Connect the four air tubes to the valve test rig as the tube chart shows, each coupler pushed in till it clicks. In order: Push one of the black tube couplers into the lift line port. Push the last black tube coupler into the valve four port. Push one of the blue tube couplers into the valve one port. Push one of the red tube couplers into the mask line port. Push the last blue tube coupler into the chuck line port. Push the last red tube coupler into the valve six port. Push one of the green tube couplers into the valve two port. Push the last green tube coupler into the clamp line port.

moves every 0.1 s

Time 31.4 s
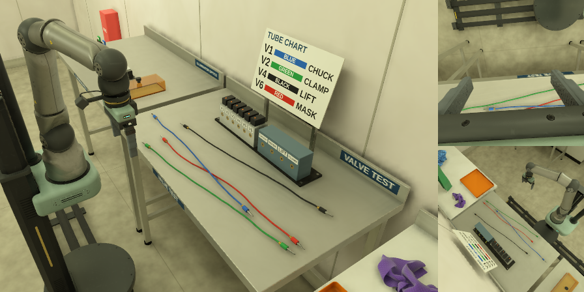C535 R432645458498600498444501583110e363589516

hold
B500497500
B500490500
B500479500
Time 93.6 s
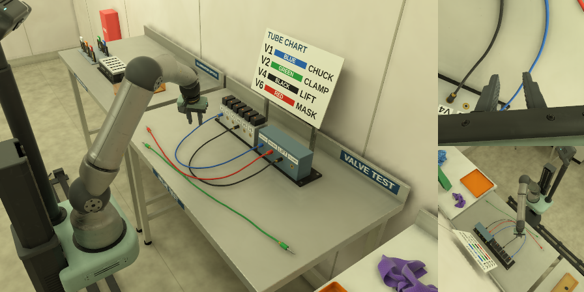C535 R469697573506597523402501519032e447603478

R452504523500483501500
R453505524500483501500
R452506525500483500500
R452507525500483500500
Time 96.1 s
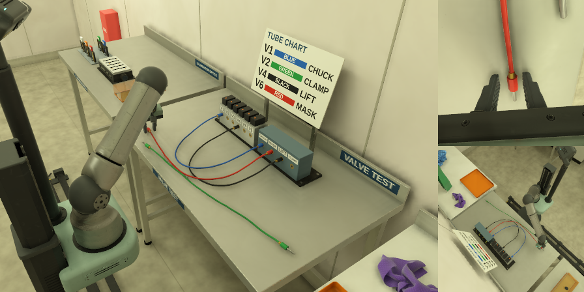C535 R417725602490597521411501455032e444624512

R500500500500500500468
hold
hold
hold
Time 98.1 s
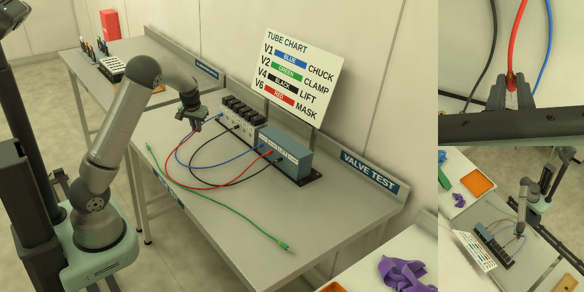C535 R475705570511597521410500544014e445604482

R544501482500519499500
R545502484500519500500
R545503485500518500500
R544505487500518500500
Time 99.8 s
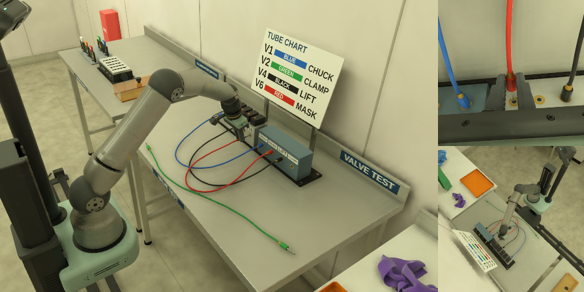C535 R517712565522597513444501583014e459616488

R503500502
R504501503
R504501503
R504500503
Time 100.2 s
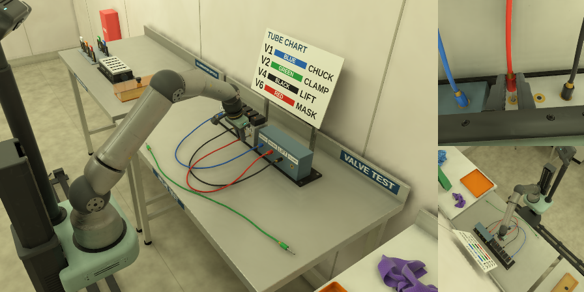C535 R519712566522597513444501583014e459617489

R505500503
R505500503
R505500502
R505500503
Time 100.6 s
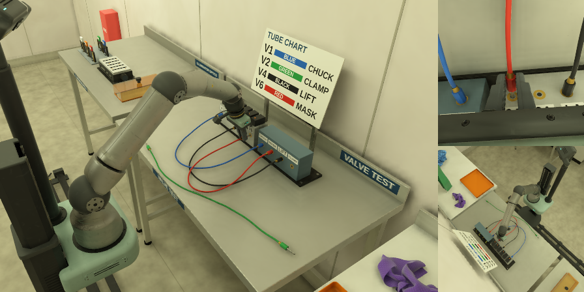C535 R520712567522597513444501583014e461619490

R506500503
R506500503
R506500503
R507500504
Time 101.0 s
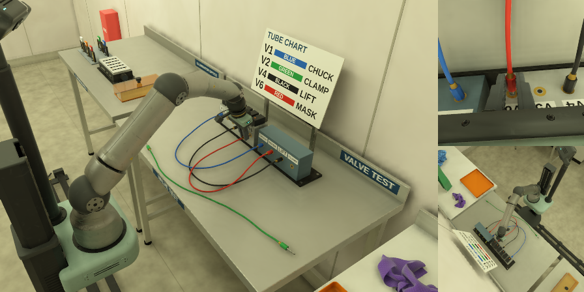C535 R522712568521597513444501583014e462620491

R508500504
R509500504
R508500504
R508500505
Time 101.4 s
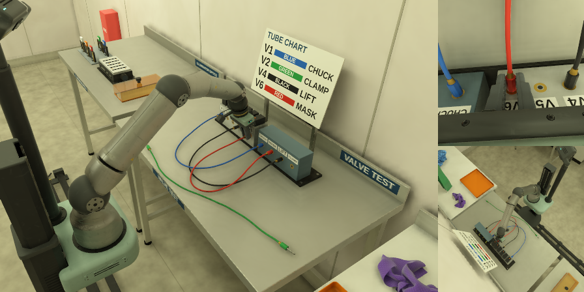C535 R524712569521597513444501583014e463622492

R509500505
R509500505
R511500506
R501501501500500500500
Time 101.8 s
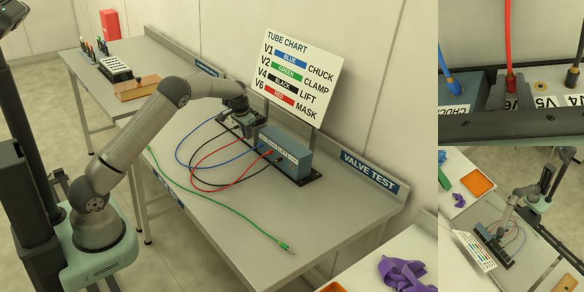C535 R524712570520597512444501583014e464624493

R502501501501500498500
hold
hold
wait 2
R500500500500500500500
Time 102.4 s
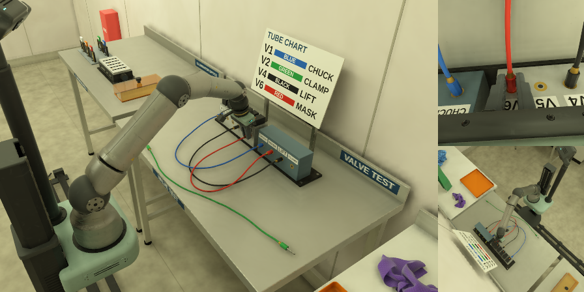C535 R524712570521597512444501583014e463623493

hold
hold
hold
R500500500500500500518
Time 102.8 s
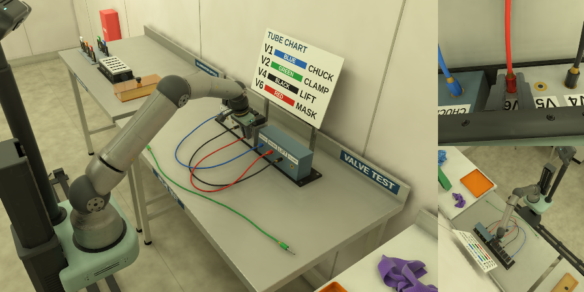C535 R524712570520597512444501583014e463623493

hold
hold
hold
hold
R498491499501499499500
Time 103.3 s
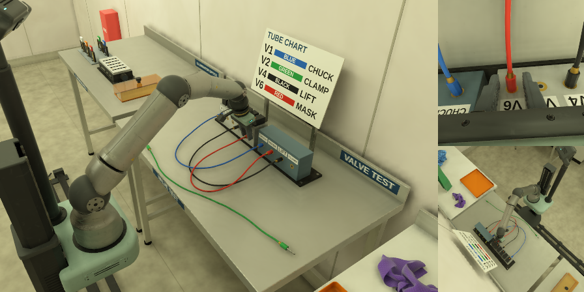C535 R524711570521597512444501583032e463623493

R494478496502499498500
R484471493501494499500
R472473491500486500500
R463479491500482501500
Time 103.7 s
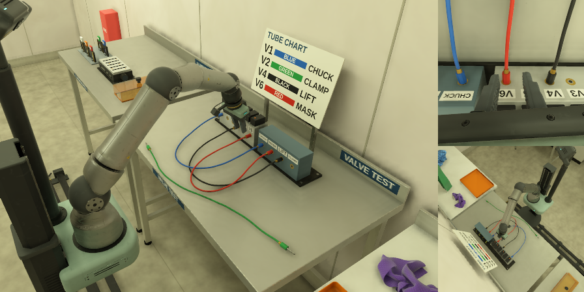C535 R515700566520597517433501574032e457614486

R457484493500482501500
R456490495499482500500
R454494495499482500500
R454497496500482501500
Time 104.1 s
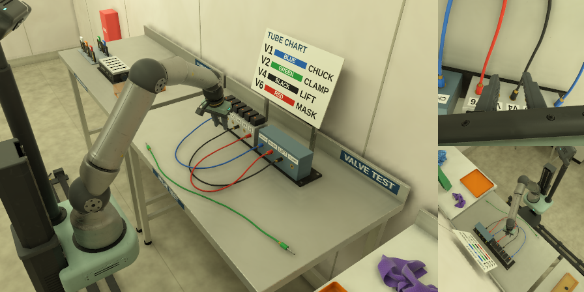C535 R495696564515597521415501552032e449604478

R454498497499482501500
R454499499499481501500
R454501499500481501500
R454503499500482501500e492493491
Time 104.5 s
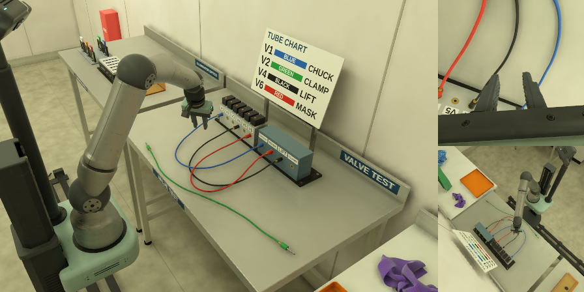C535 R475696563507597524403501526032e443599473

R454503500499482500500e493495493
R454505500499482500500
R453506500500482501500
R453507501500482501500
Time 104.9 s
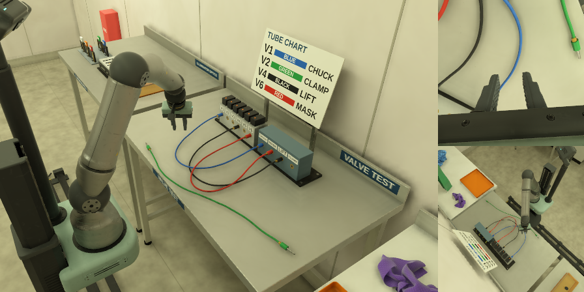C535 R454698563501597525400501498032e439597471

R455509501499482500500
R455510502499482500500
R456512503500482500500
R459515503500482500500
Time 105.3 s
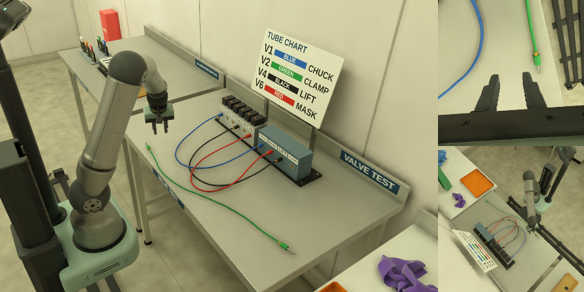C535 R434703564494597523404502471032e438597473

R463517502500484501500
R472519501500488501500
R482521501500492500500
R491515501500495500500
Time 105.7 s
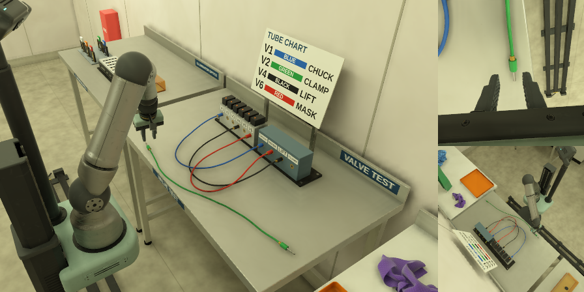C535 R423712564490597521411501455032e440600479

R497506500
hold
R500500500
hold
R499507502500501500500
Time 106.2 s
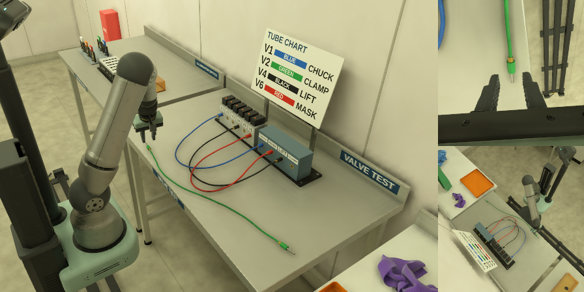C535 R423712564490597521411501454032e441601480

R498516505
R497521505500501500500
R498520504
R499518502500501500500
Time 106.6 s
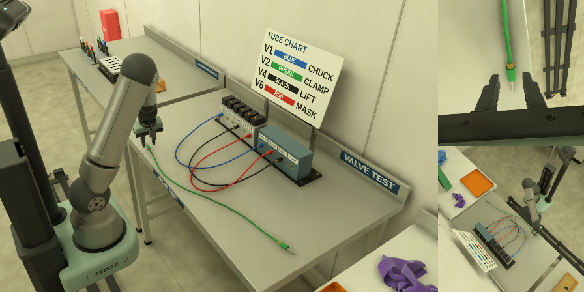C535 R422720566490597522410501455032e442604487

R500515501
R500509500
hold
hold
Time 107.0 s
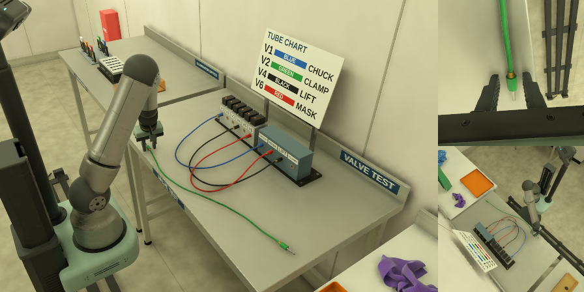C535 R422725567490597522410501456032e442606490

R500500500500500500468
hold
hold
hold
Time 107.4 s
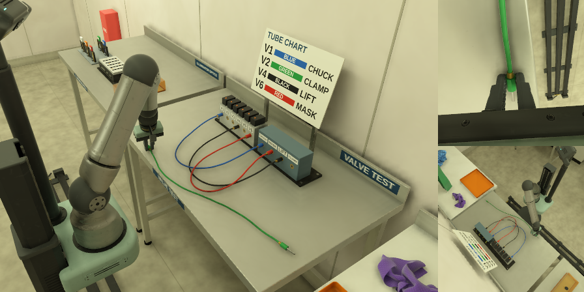C535 R422725567490597521410501456013e442606490

R500499500
R503491501500501500500
R507479502500504500500
R513473504500509500500
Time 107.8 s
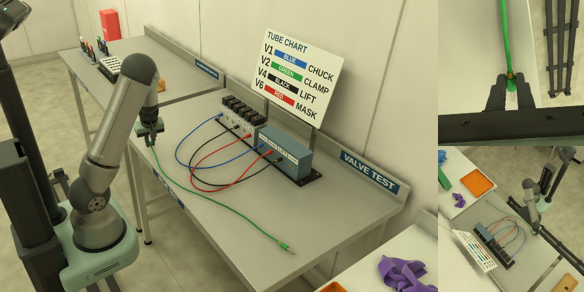C535 R424719567491597522408501460013e441604487

R518475507500514500500
R523480510500517500500
R527483511500518500500
R529486511500518500500
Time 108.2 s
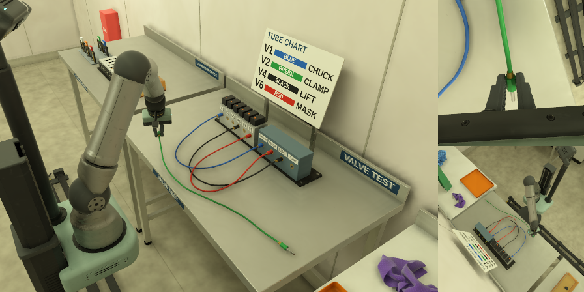C535 R435710571497597524401500485013e438601483

R531488512500519500500
R531490513500519500500
R530493513500518499500
R530495512500518499500e504506509
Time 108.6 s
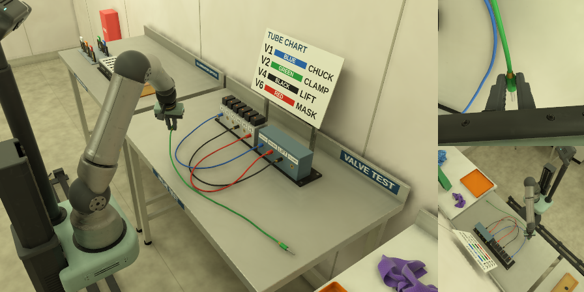C535 R448706577504597523401501514013e438602486

R531496513500518500500
R532498513500518500500
R530498515500518500500
R531499515500518500500
